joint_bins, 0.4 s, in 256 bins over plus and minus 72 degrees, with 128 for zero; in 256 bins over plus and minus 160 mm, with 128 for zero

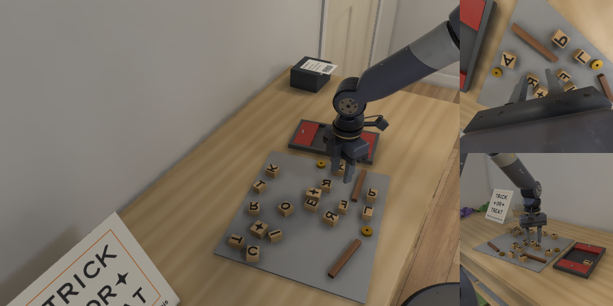R joints -21 45 87 0 48 -50, 493 166 867, 0 -1 -100, -95 32 0, 39. Torso joints 505. Camera 138 851 1553, 58 -52 -63, -71 -70 -7

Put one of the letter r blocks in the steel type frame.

109 129 127 128 128 116 99 128
